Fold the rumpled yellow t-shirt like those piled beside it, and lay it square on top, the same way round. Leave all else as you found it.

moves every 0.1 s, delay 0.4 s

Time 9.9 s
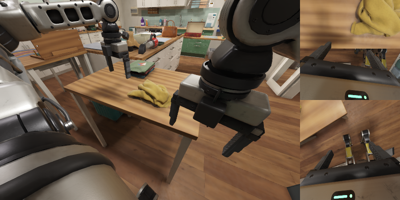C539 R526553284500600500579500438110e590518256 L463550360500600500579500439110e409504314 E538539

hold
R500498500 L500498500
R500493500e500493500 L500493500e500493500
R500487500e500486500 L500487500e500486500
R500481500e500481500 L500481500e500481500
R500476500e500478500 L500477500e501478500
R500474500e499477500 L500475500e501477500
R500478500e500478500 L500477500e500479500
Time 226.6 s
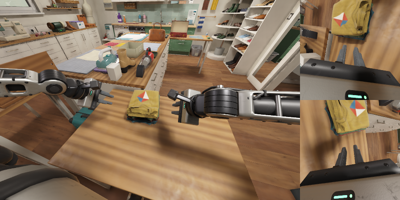C542 R526580326474576560516442580022e606527267 L452581341547575547484559421023e378515268 E520542

L500499500
R500500500
hold
R500500500500500500529 L500500500500500500529
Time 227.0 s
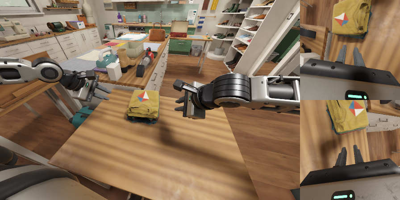C542 R528576326473578556517447583022e607522265 L450576342547579541483553417023e378513268 E520542

hold
hold
hold
R500500500500500500530 L500500500500500500529
hold
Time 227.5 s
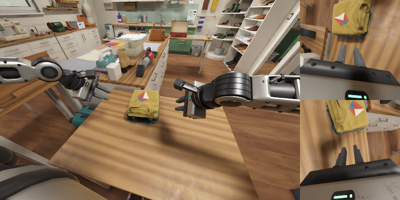C542 R528575326473578556517447583022e607522264 L450576342547579540483553417037e378513268 E520542

hold
hold
R500500500500500500529 L500500500500500500530
hold
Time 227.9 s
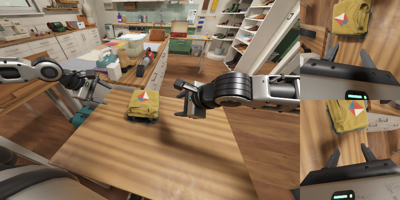C542 R528575326472578556517447583080e607522264 L450576342547579540483553417080e378513268 E520542

hold
hold
hold
hold
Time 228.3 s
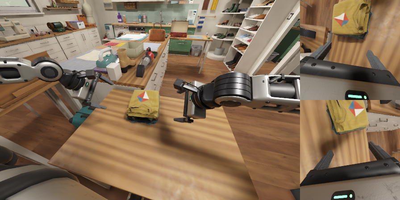C542 R528575326472578556517447583110e607522264 L450576342547579540483553417110e378513268 E520542

hold
hold
hold
hold
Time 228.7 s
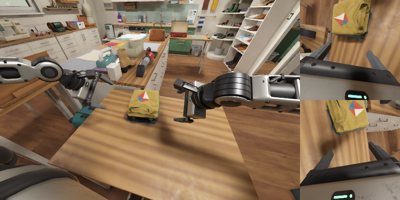C542 R528575326472578556517447583110e607522264 L450576342547579540483553417110e378513268 E520542

hold
hold
hold
hold
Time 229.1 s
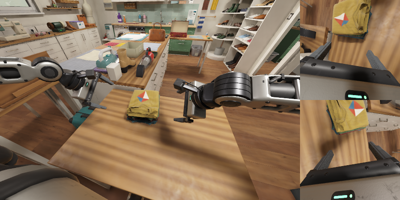C542 R528575326472578556517447583110e607522264 L450576342547579540483553417110e378513268 E520542

done
